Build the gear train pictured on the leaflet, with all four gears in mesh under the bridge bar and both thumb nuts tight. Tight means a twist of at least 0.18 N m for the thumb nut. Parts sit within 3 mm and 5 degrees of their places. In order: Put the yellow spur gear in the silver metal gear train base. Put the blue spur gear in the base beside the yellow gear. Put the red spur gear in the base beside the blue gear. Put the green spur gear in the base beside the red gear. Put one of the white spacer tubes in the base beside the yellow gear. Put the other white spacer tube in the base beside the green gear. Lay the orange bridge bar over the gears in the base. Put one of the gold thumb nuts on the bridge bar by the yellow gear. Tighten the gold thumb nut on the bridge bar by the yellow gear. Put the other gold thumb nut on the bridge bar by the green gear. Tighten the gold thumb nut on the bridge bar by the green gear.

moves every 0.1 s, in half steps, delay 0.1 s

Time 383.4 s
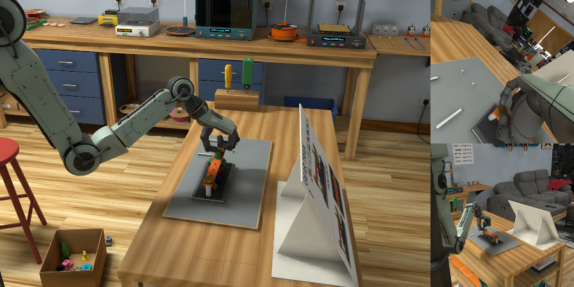C528 R510667554501600500600499508007t516538629i530573630m508554584r487551574e411645510

Rt500497499i501504499
Ri502504499
Rt497499500i504501500
Rt493501500i506498500
Rt491502500i507496500
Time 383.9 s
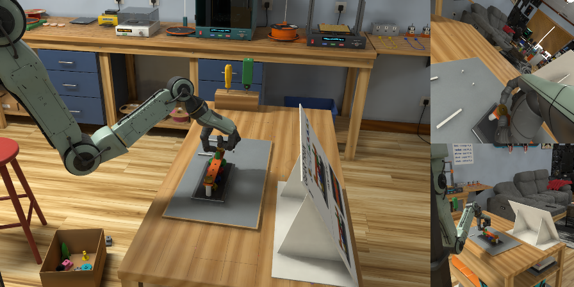C528 R510667554501600500600499508012t516534628i531578630m508554584r487551574e411645510

Rt494503500i505496500
Rt498504500i501496500
Rt503507500i498494499
Rt505508499i496493498
Rt506505499i496494498
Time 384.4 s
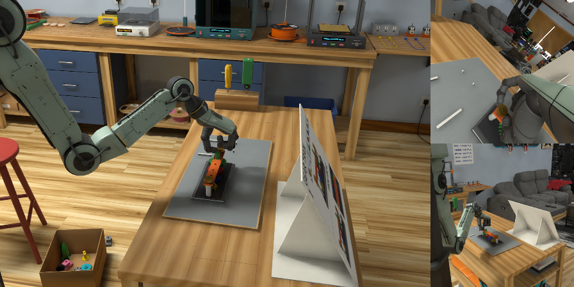C528 R510667554501600500600499508004t509539629i537571630m508554584r487551574e411645510

hold
hold
hold
Ri497496498
hold
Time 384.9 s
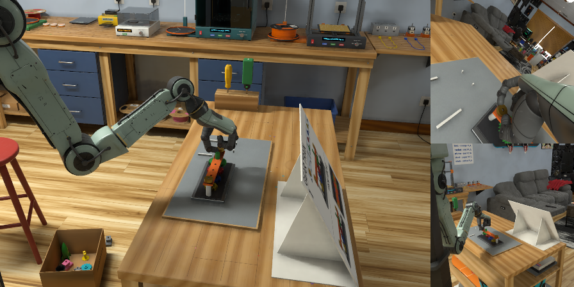C528 R510667554501600500600499508002t511540629i536570630m508554584r487551574e411645510

Rt504504499
Ri497496498
hold
Rt500499500i499500500
Rt498497499i502502499
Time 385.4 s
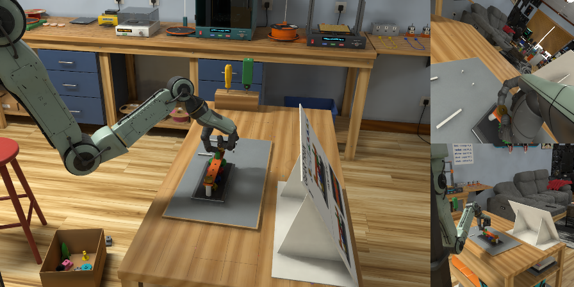C528 R510667554501600500600499508003t512540629i535571631m508554584r487551574e411645510

Rt498497499i503503499
Rt498498500
Rt498499500i502501500
Rt498500500i502499500
Rt497501500
